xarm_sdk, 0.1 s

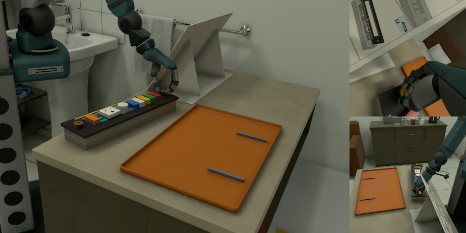R 390 -316 64, -6 -11 -99, 81 -58 2, 15, tips 14 31 124, 24 62 126, 6 61 125. Base. Camera -97 -1274 475, 44 79 -43, 89 -46 6
arm.set_servo_cartesian([389.6, -316.2, 64.3, 178.9, 7.1, 54.2])
arm.set_gripper_position(131)
arm.move_thumb(13.9, 31.4, 124.5)
arm.move_index(24.0, 61.5, 125.7)
arm.move_middle(6.4, 61.0, 124.8)
base.move(0.0, 0.0, 0.0)

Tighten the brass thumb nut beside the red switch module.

arm.set_servo_cartesian([389.6, -316.9, 64.1, 179.0, 6.0, 52.2])
arm.set_gripper_position(0)
arm.move_thumb(19.6, 66.1, 108.8)
arm.move_index(20.6, 42.7, 118.6)
arm.move_middle(5.4, 45.3, 117.0)
